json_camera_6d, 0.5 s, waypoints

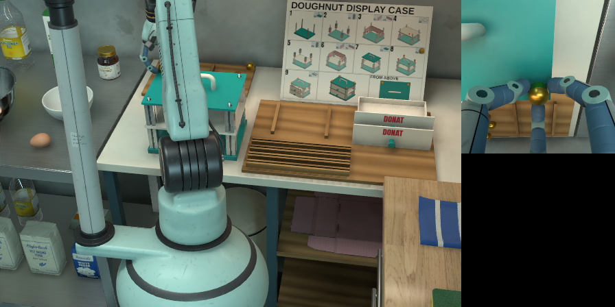R -189 -241 1791, 2 79 62, -76 -39 53, 26, tips 0 -20 147, 18 10 147, -19 11 146. Base. Camera 1088, -3 -79 -61
{"arm": {"position": [-0.189, -0.241, 1.791], "rotation": [-0.653, 0.479, -0.587, -0.757, -0.388, 0.525], "gripper": 0.026, "thumb": [0.000, -0.020, 0.147], "index": [0.018, 0.010, 0.147], "middle": [-0.019, 0.011, 0.146]}, "base": [0.000, 0.000, 0.000]}

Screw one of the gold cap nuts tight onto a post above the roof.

{"arm": {"position": [-0.189, -0.240, 1.792], "rotation": [-0.653, 0.478, -0.587, -0.757, -0.389, 0.525], "gripper": 0.005, "thumb": [0.000, -0.009, 0.143], "index": [0.005, 0.003, 0.141], "middle": [-0.007, 0.004, 0.141]}, "base": [0.000, 0.000, 0.000]}
